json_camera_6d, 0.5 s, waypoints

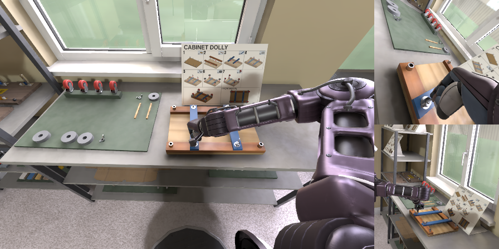R 25 55 598, -1 66 75, -50 -66 57, 0, tips 18 36 68, 15 37 104, 5 37 62, -8 34 56, -19 33 50. Base. Head -15 49. Camera 557, 0 -66 -75
{"arm": {"position": [0.025, 0.055, 0.598], "rotation": [-0.869, 0.369, -0.331, -0.495, -0.656, 0.569], "gripper": 0.000, "thumb": [0.018, 0.036, 0.068], "index": [0.015, 0.037, 0.104], "middle": [0.005, 0.037, 0.062], "ring": [-0.008, 0.034, 0.056], "little": [-0.019, 0.033, 0.050]}, "base": [0.000, 0.000, 0.000], "head": [-0.261, 0.854]}

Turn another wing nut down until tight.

{"arm": {"position": [0.049, 0.068, 0.586], "rotation": [-0.869, 0.369, -0.329, -0.494, -0.657, 0.569], "gripper": 0.000, "thumb": [0.018, 0.037, 0.068], "index": [0.014, 0.043, 0.105], "middle": [0.005, 0.037, 0.062], "ring": [-0.008, 0.034, 0.056], "little": [-0.019, 0.033, 0.050]}, "base": [0.000, 0.000, 0.000], "head": [-0.259, 0.854]}
